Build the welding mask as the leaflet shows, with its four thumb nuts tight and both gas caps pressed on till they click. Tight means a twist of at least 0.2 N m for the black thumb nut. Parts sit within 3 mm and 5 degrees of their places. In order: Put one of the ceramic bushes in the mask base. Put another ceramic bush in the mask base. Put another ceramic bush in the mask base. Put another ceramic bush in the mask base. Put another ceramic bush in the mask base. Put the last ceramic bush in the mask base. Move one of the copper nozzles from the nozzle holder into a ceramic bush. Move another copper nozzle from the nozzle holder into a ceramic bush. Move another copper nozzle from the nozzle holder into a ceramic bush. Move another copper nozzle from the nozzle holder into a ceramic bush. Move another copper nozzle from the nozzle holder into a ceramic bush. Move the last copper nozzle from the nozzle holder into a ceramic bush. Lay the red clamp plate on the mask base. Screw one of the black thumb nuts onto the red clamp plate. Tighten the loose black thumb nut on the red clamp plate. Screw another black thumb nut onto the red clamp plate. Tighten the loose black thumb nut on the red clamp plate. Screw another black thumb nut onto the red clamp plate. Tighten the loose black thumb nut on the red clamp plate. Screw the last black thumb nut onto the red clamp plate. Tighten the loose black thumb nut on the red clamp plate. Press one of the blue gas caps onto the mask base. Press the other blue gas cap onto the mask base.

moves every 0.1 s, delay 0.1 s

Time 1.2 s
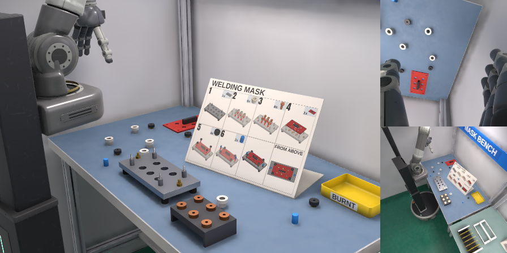C521 R407590674500600500429500570152t500408676i530590678m500590678r470590678e435478589

hold
R500497493
R499492483
R498494474
R497504470
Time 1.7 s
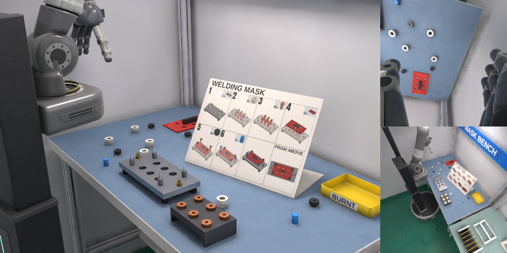C521 R407588669500600500429500570152t500408676i530590678m500590678r470590678e433476585

R498508477
hold
R500500499
R500500500
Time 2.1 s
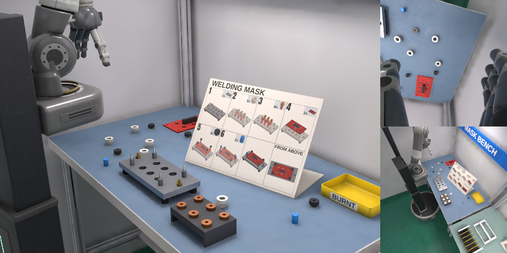C521 R406590661500600500429500570152t500408676i530590678m500590678r470590678e428472577

hold
Ri500503499r500503499
Ri500513494r500513494
Ri500520490r500520490
Ri500528482r500528482
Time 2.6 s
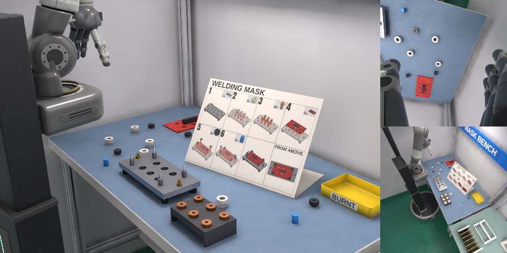C521 R406590661500600500429500570152t500408676i530597675m500590678r470597675e428472578

Ri500522485r500522485
Ri500515489r500515489
Ri500507494r500507494
hold
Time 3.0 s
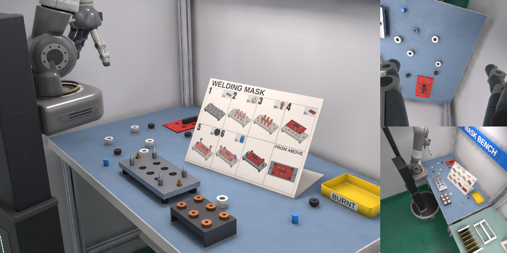C521 R406590661500600500429500570152t500407676i530624658m500590678r470624658e428472578

Rt500501500m500499500
R501499500t500509500m500491500
R503498500t500512500m500488500
R503497499t500511500m500489500
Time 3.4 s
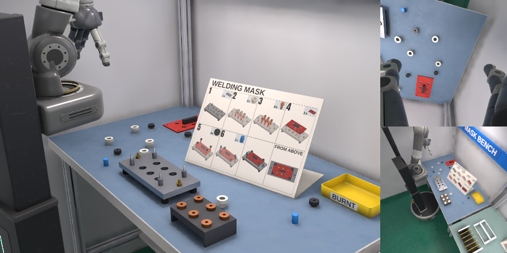C521 R407589661500600500429500570149t500412677i530621660m500584679r470621660e428472577

R502498499t500509499m500490499
R501500500t500508499m500489499
Rt500507500m500489500
Rt500506500m500488500
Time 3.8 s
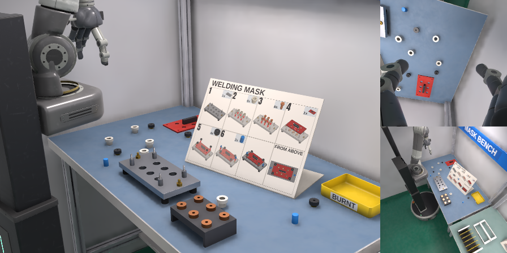C521 R407589661500600500429500570123t500424676i530621660m500570678r470621660e428472577

Rt500507500m500487500
Rt500508500m500488500
R500502500500501501500t500508500m500488500
R500505501500503501500t500509499m500488500
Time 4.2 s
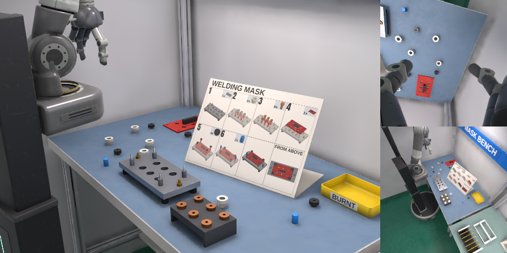C521 R407589661500600500429500570101t500431676i530621660m500556678r470621660e428472577

R501508501500504502500t500509500m500488500e502502505
R501510502500505503500t500510500m500488500e501502506
R501512502499507503500t500510500m500488500e502502508
R501514502499508503500t500510500m500495500e502503509
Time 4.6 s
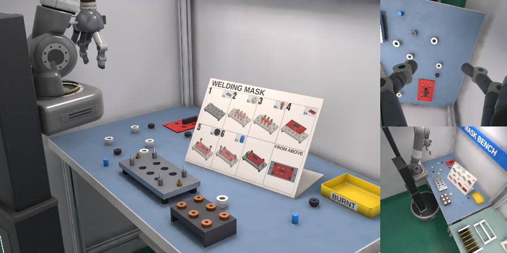C521 R408593662496600499434498575077t500441676i530621660m500542678r470621660e429473579

R502516502500509503500t500509500m500495500e502503510
R502519502499510503500t500511500e503504511
R503521502499511503500t500512500e502505513
R504522502499512503500t500512500e501505513
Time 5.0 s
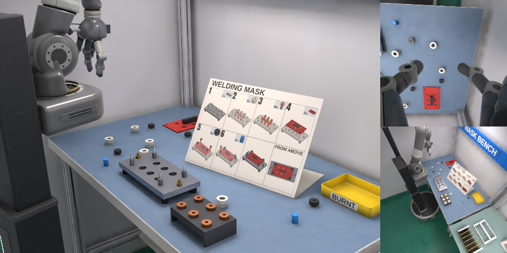C521 R408601663492600498446497584060t500452676i530621660m500536678r470621660e430475584

R504524501499513503500t500503499i500503497m500493498r500503497e500505514
R505525500499513502500t500511498i500500499m500480495r500500499e499505515
R507525500499513501500t500503499i500504496m500497499r500504496e498505516
R509526499498514501500t500511498i500502498m500491498r500502498e496506517
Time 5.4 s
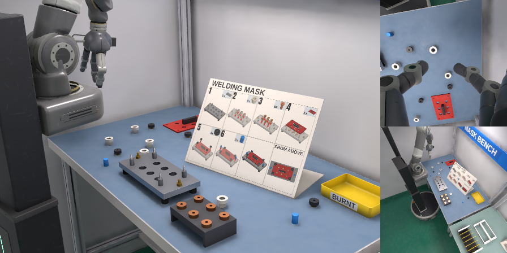C521 R410612663488599498464498593039t500462675i530618662m500524675r470618662e430477591

R510526499498515500500t500499501i500503497m500512503r500503497e495506517
R511525499499514499500i500503497r500503497e494506516
R512524498499514498500i500503497r500503497e493505515
R514522497499514497500i500505496e492505515
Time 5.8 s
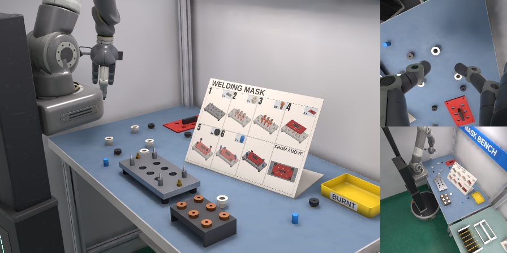C521 R415623663487599497486501599045t500464676i530616664m500532678r470616664e428480599

R515521496499513497500t500499500r500505496e491505514
R515519496500512497500i500505496r500506495e490505513
R515517496500512496500i500505496e490505513
R515515496500511495500i500504496r500505496e490504512
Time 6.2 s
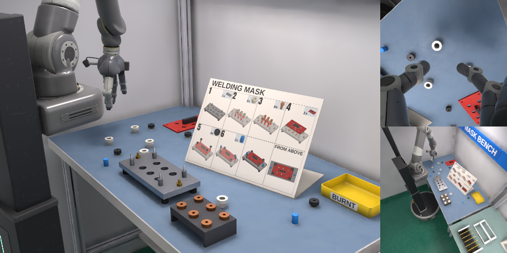C521 R422633662491600498506502600049t500463676i530621661m500535678r470618663e424483605

R515513497500509495500r500505496e490504510
R514510498500508496500i500504496r500505496e491504509
R512508498500507497500r500503497e492503507
R510506498500505497500e493502506
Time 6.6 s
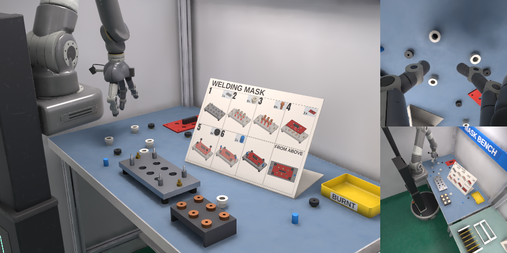C521 R428638661497600499520502598049t500463676i530621661m500535678r470623659e421485610

R508504499501504497500e494501504
R505502499501503498500
R502501499
hold
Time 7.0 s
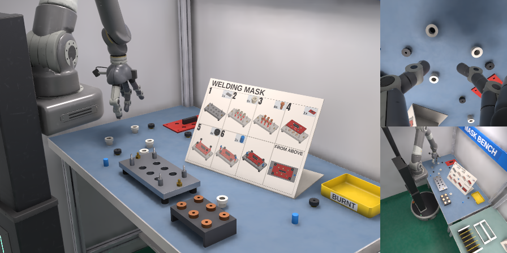C521 R431640661500600500526500597049t500463676i530621660m500535678r470624657e419486612

Ri500505496
hold
Ri500503497
R501498502
R504493511
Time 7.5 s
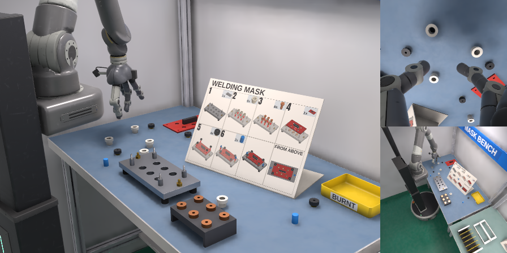C521 R431640661500600500526500597049t500463676i530625657m500535678r470624657e418486612

R508490521
R511494533
R513503540
R513516539
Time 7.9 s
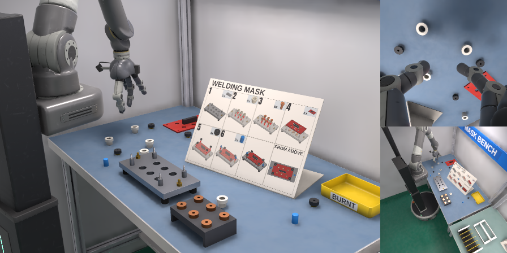C521 R434637670500600500526500597049t500463676i530625657m500535678r470624657e419488614

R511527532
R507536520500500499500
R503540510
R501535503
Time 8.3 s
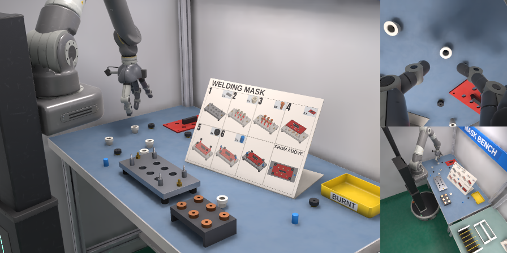C521 R438648684500600499526501597049t500463676i530625657m500535678r470624657e422500627

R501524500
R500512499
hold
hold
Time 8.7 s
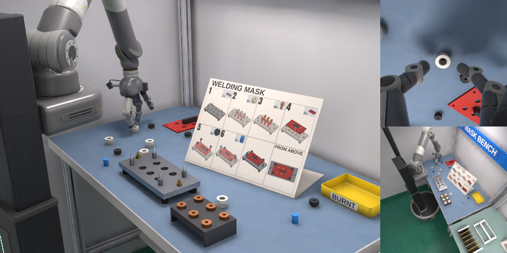C521 R438659685500600499526501597049t500463676i530625657m500535678r470624657e424508632

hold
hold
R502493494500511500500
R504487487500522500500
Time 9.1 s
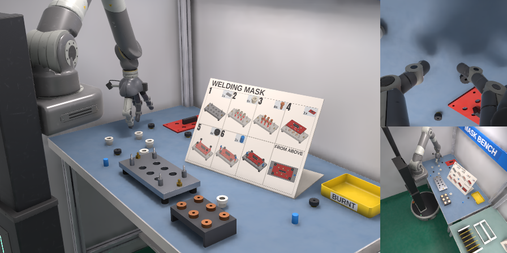C521 R438659685500600500526500597049t500463676i530625657m500535678r470624657e423507632

R505489481501527500500
R506496476500528500500
R508500474500528500500
R508502476500527500500
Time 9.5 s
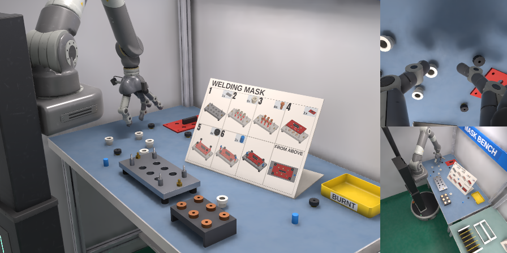C521 R440655677500600500560500580049t500463676i530625657m500535678r470624657e421502629

R505508481500524500500
R503512488500519500500
R502509494500510500500
R501503498500503500500
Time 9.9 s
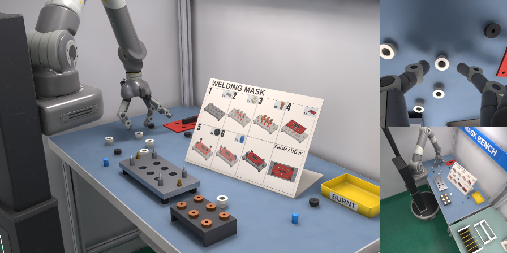C521 R443658669500600500585500552049t500463676i530625657m500535678r470624657e421502628

hold
hold
R500508498t500504500m500496500
R500516496499499501500t500505500m500495500
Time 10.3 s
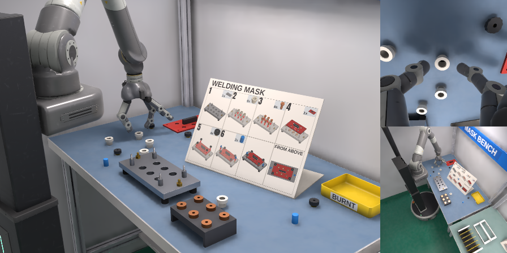C521 R444659669500600500587500550049t500463676i530625657m500535678r470624657e421502629

R500516497m500495500
R501511499t500505500m500495500
Rt500505500m500495500
Rt500505500m500495500
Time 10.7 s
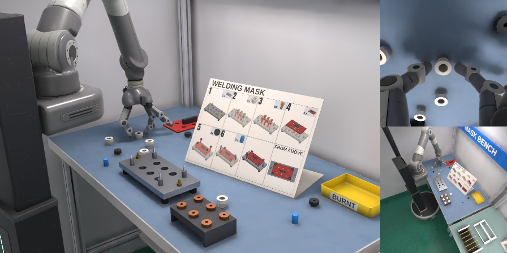C521 R444665668499600499586501551039t500467676i530625657m500530678r470624657e423506631

R500500500t500505500m500495500
Rt500505500m500495500
Rt500499500m500495500
Rt500504499i500498502m500493498r500499501
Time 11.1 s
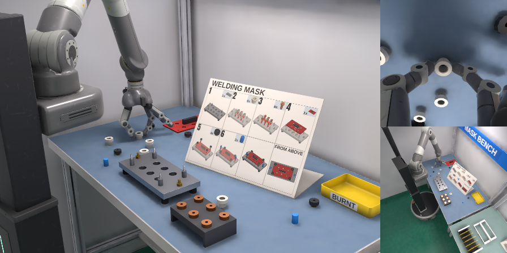C521 R444665667500600499586501551029t500472676i530625657m500524678r470624657e423506632

R500498500t500509497i500493506m500486495r500493506
R500488500t500514495m500480492
R500475500i500492506r500492506
R500464499t500514496i500492506m500480493r500492506
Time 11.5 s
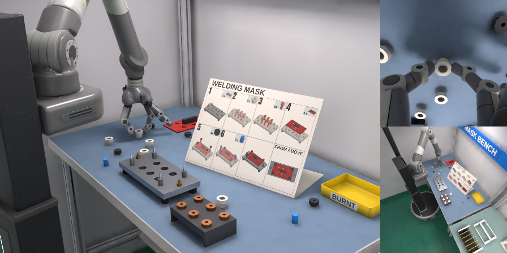C521 R444662668499600499586501551026t500473675i530619662m500522678r470619662e423505630

R500458499i500492506r500492506
R500460500500500500500i500492505r500492505
R500466500i500492505m500480492r500492505
R500480500i500492505r500492505
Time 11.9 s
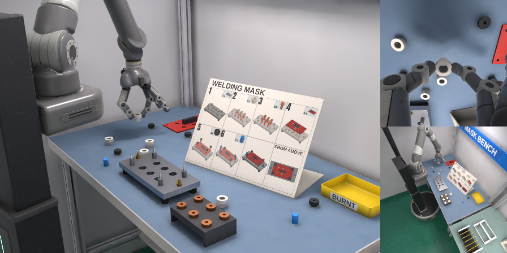C521 R444644667500600500586500551026t500474675i530609668m500523678r470609669e418493621

Ri500492505r500492505
Ri500492505r500492505
Ri500493504r500494503
B499500500
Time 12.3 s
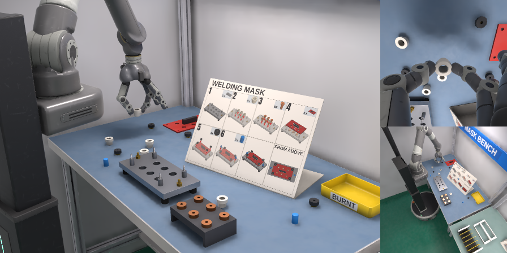C521 R444641668500600500586500551026t500474675i530600674m500523678r470600674e417491618

R500499500 B491500497
Ri500499500r500498501 B476500493
B461500488
B452501485
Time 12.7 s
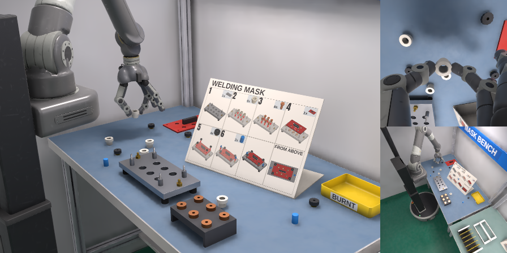C521 R441641662499600499587501550026t500474675i530597676m500523678r470597676e414491615

Ri500498501r500498500 B449501483
B452501486
B461500489
B475500493
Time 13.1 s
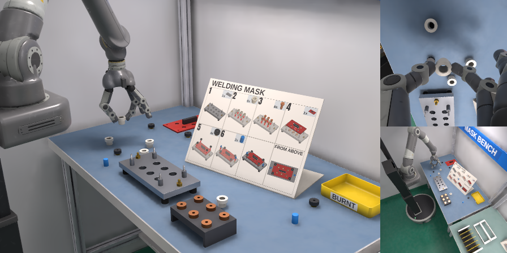C521 R430641644500600500589500545026t500474675i530595676m500523678r470594676e402491599

B490500496
hold
hold
hold
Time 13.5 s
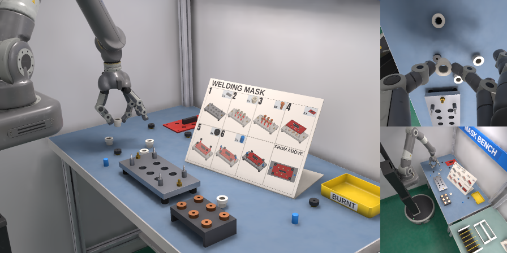C521 R429641641500600500590500545026t500474675i530595677m500523678r470594676e398490594

hold
hold
R505494489
R510489476
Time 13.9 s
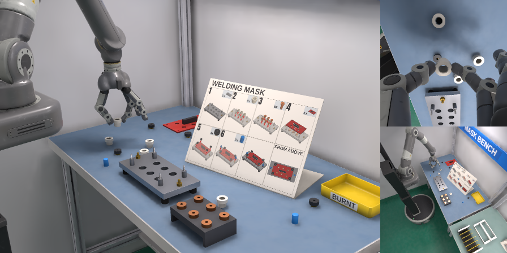C521 R429641641500600500589501545026t500474675i530595677m500523678r470594676e398491594

R516491462
R520497454
R522500451
R522500451500500499500
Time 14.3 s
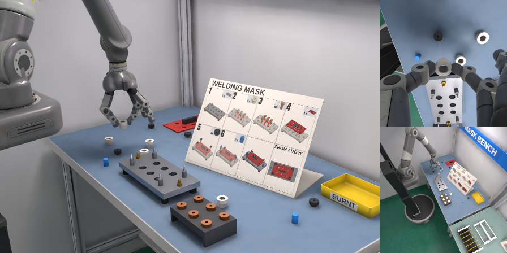C521 R437638624500600500589500545026t500474675i530595677m500523678r470594676e403485585

R521500450
R521500451
R521500451
R522500451
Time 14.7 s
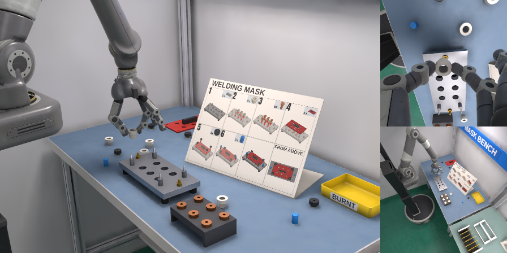C521 R448638603501600501589499545026t500474675i530595677m500523678r470594676e410482575

R521503451
R521507452
R519517456
R516527463500500499500
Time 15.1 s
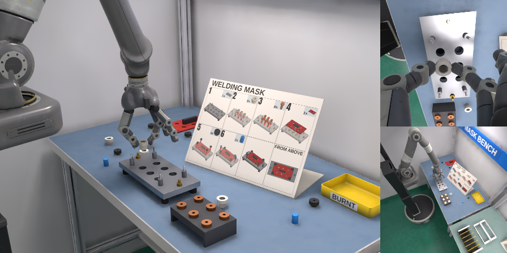C521 R458640582501600501589499545026t500474675i530595677m500523678r470594676e419481565

R510530476
R504527489
R501516497
hold
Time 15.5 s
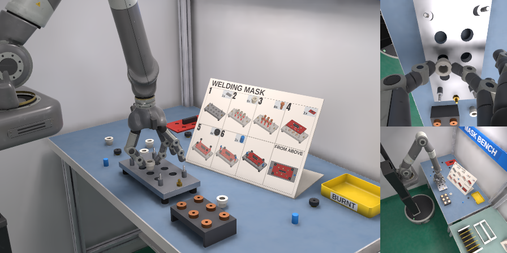C521 R462653573501600501589499545026t500474675i530595677m500523678r470594676e434488562

hold
hold
R500503501500501500500
R499506501
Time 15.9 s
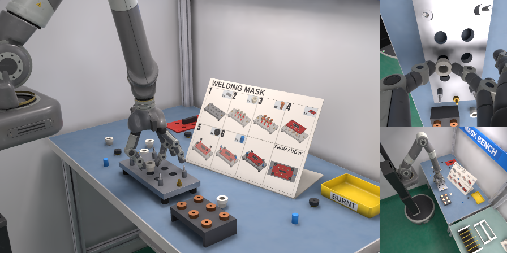C521 R462653573501600501590499544026t500474675i530595677m500523678r470594676e435489563

R499507500
R500507500
R500506500
R500505500
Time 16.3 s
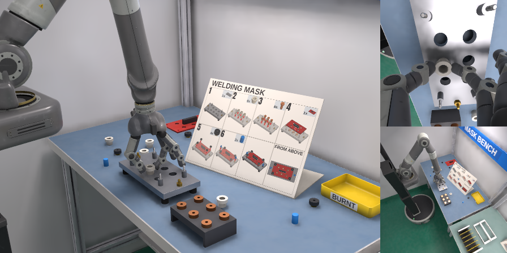C521 R462656573501600501590499544026t500474675i530595677m500523678r470594676e437491564

R500503500
hold
R500500500
hold
Rt500510497m500484494
Rt500503499m500495498
R500499500t500499500m500501500
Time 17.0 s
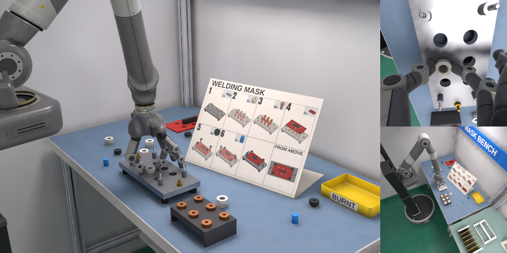C521 R462657573501600501590499544026t500474675i530595677m500523678r470594676e438492564

Rt500498500m500502500
R500498500t500496500m500502500
R500497500t500496500m500503500
R500495500t500490500i500515492m500510500r500514493
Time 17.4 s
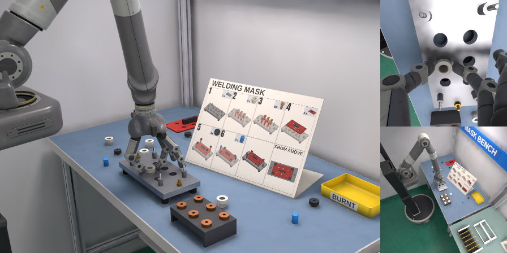C521 R462657573501600501590499544031t500471676i530595677m500526678r470594676e438492564

R500493500t500493500i500517491m500509500r500520489
R500492500i500517490
R500495500t500498500i500514490r500515490
Ri500511492r500512491
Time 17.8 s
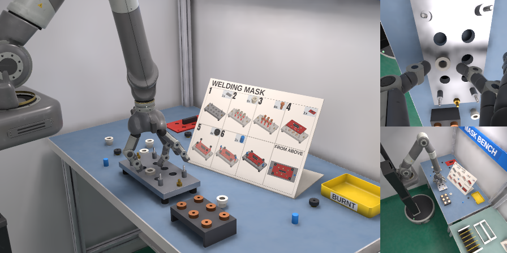C521 R462654573501600501590498544047t500464676i530610668m500534678r470611667e435490563

R500500500i500510491r500510492
Ri500507494
R499498500
R498487504
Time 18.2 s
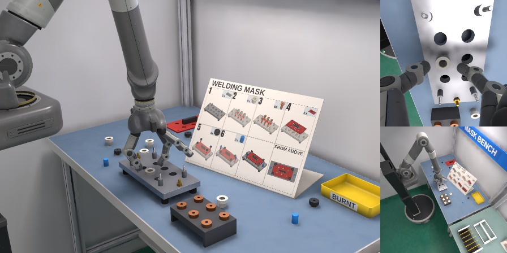C521 R462654573501600501590499544048t500463676i530622659m500535678r470623658e435490563

R495477510
R488478525499500500500
R481485539
R478493547499501501500
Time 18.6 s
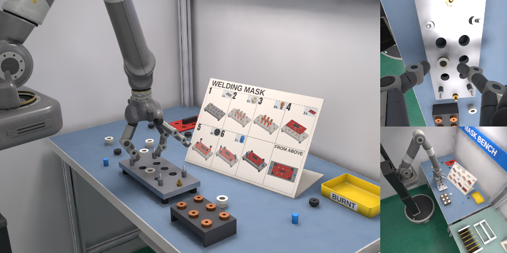C521 R459646578501600501590498544049t500463676i530625657m500535678r470624657e426484565

R477498548
R477500548
R477500548
R476500549501501500500
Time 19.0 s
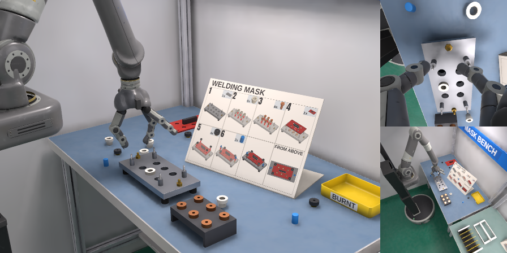C521 R448644599501600500590500543049t500463676i530625657m500535678r470624657e415484577

R476500548
R477500547
R477500547
R477500548500501500500
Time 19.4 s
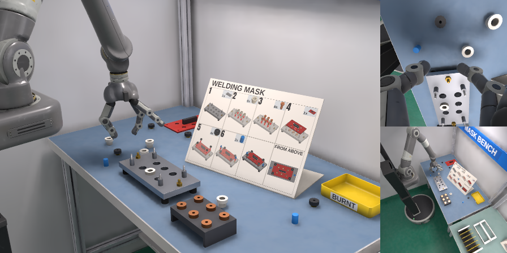C521 R436644620501600500591499542049t500463676i530625657m500535678r470624657e405487587

R477500548
R477502548
R478506547
R480516543501500501500
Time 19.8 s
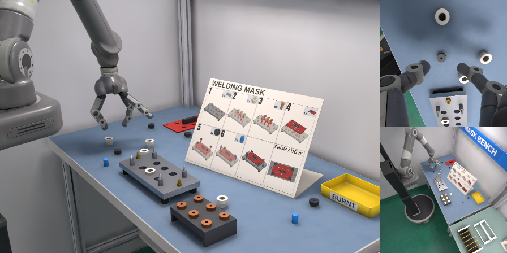C521 R425645640501600499591499541049t500463676i530625657m500535678r470624657e395492597

R482526536
R489530523501501500500
R495527510
R499516502
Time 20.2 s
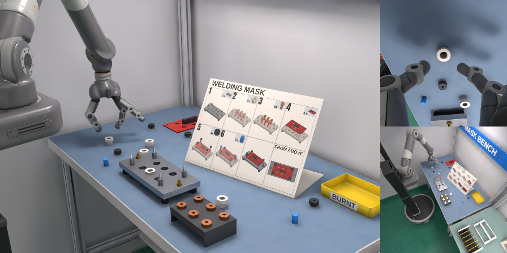C521 R417655656500600499592500540049t500463676i530625657m500535678r470624657e391503608

hold
hold
hold
R501509499t500504500m500495500
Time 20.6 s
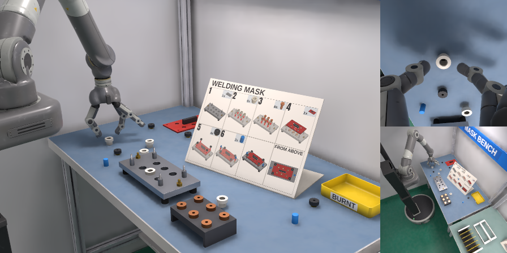C521 R416659656500600500592500540049t500463676i530625657m500535678r470624657e391506610

R502517499t500505500
R501516500m500495500
R500510500t500505500m500495500
Rt500505500m500495500
